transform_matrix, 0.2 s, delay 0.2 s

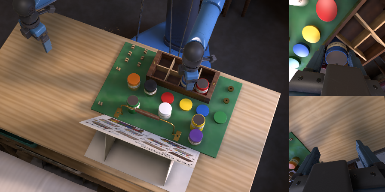R 602 -302 233, 0 0 -100, -20 -98 0, 94. L 401 257 79, 0 0 -100, -81 -58 0, 60. Base. Camera 1191 489 1614, -38 -21 -90, -48 88 0
right matrix: 0.979 -0.205 0.001 0.602 -0.205 -0.979 -0.004 -0.302 0.001 0.003 -1.000 0.233; gripper: 0.094
left matrix: 0.582 -0.813 0.000 0.401 -0.813 -0.582 -0.001 0.257 0.001 0.000 -1.000 0.079; gripper: 0.060
base: 0.000 0.000 0.000

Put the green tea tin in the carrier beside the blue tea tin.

left matrix: 0.646 -0.764 0.003 0.416 -0.764 -0.646 0.000 0.245 0.002 -0.002 -1.000 0.126; gripper: 0.064
